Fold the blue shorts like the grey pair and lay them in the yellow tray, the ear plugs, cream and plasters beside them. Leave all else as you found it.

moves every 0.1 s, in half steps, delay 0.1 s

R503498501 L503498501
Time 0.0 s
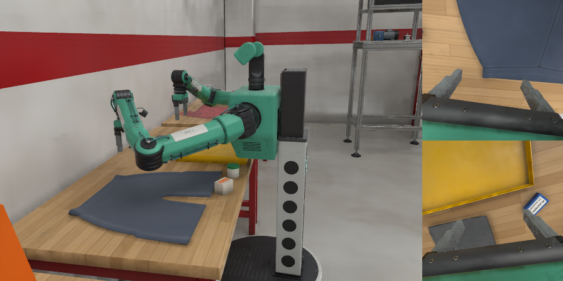C515 R458599727500600500472500404110e498584801 L405611632500600500472500404110e444595557

R503496501 L503494501
R503488501e500490500 L503486501e499490503
R502476499e500478500 L502476499e499478503
R503466501e500468500 L503466501e499466503
R503458501e500460500 L503456501e499458503
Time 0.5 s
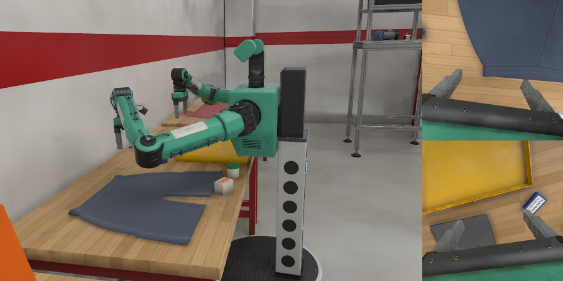C515 R458596727500600500472500404110e498581801 L405608632500600500472500404110e444592557

R503448501e499454498 L503448501e498452504
R503440501e496448498 L502440499e496450505
R502446499e496454498 L502446499e496456505
R502458499e499464498 L503458501e498464504
R503462501e500464500 L503462501e498462504
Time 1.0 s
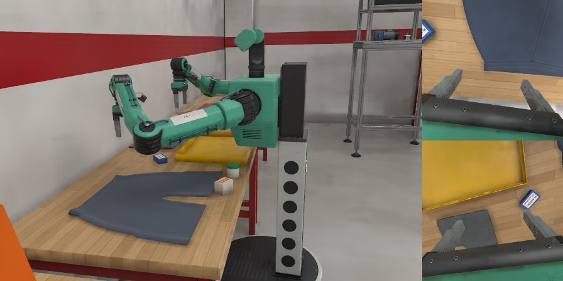C515 R458582727500600500472500404110e498568801 L405594632500600500472500404110e443580557

R503464501e500466500 L503464501e499464503
R503458501e499462498 L503458501e498462504
R503460501e499464498 L503460501e498464504
R503464501e499468498 L503462501e498466504
R503466501e499468498 L503464501e498466504
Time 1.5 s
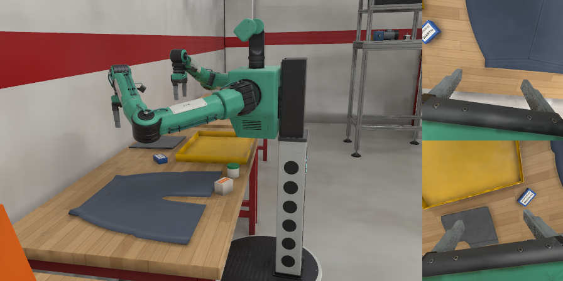C515 R458572727500600500472500404110e498558801 L405584632500600500472500404110e443569557

R502466499e499468498 L503466501e499468503
R503460501e499464498 L502460499e499464503
R504458500e500460500 L502456499e498460504
R503462501e500464500 L503460501e498462504
R503462501e499466498 L503462501e498464504
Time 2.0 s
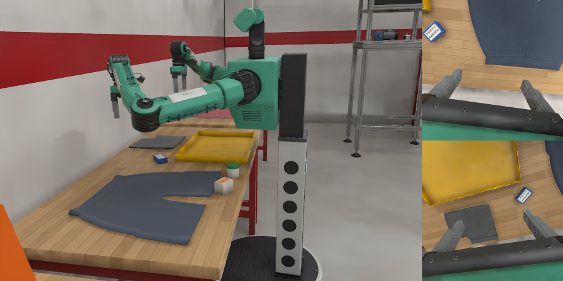C515 R458562727500600500472500404110e498548801 L405574632500600500472500404110e443559557

R503464501e499466498 L503464501e498466504
R503466501e499470498 L503468501e499470503
R503462501e499466498 L503462501e499464503
R502464499e500462500 L503462501e499460503
R503472501e501468502 L503470501e499464503
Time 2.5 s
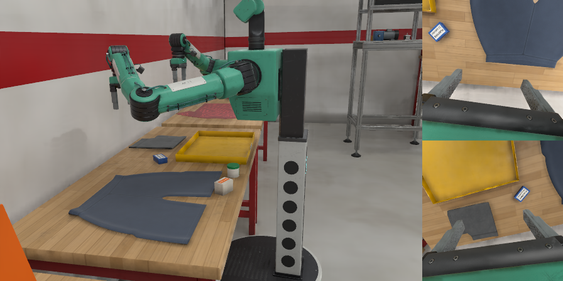C515 R458552727500600500472500404110e498538801 L405564632500600500472500404110e443550557

R503482501e501482502 L503482501e499480503
R503492501
hold
hold
hold
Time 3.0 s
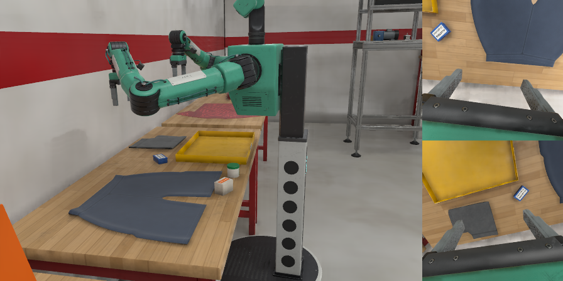C515 R458549727500600500472500404110e499534801 L404561632500600500472500404110e444545557

hold
R497504518e516492514
R490514537499500498500e531480528
R486522558499500494500e545468538
R483528572497500492500e555458539
R482528577496500493500e555452536
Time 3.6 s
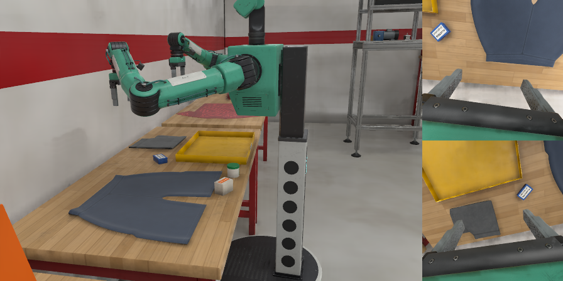C515 R456552734503600500472500404110e505530806 L405562632500600500472500404110e444545557

R481534575499500494500e550464530
R481534575499500494500e537482522
R483538574499502494500
R480538574499502494500
R479536576499500494500
